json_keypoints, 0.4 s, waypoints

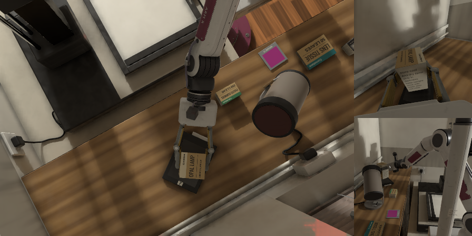R 552 576 1082, 52 77 -38, 83 -56 0, 66. Camera 582 522 1975, -6 -9 -99, -87 49 1
{"arm": {"points": [489.8, 484.2, 1127.5, 516.3, 600.3, 1082.0, 587.7, 552.1, 1082.1]}}

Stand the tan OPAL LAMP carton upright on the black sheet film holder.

{"arm": {"points": [490.2, 484.0, 1098.8, 517.6, 599.5, 1053.2, 587.2, 552.4, 1053.2]}}
